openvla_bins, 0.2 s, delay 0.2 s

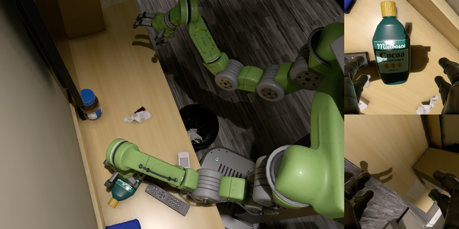R -95 -340 1131, -59 2 81, -73 -44 -52, 104, tips 18 -60 146, 18 60 147, -18 61 147, -18 -60 147. L -178 209 1024, -15 38 92, -81 -58 11, 124, tips 18 70 147, 18 -70 146, -18 -70 147, -18 70 147. Camera 1151, 7 -41 -91

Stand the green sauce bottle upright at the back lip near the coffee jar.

128 128 128 128 128 128 212 128 128 128 128 128 128 128 128 128 128 128 128 129 133 130 130 130 123 252 128 128 128 128 128 128 128 128 128 128 128 128
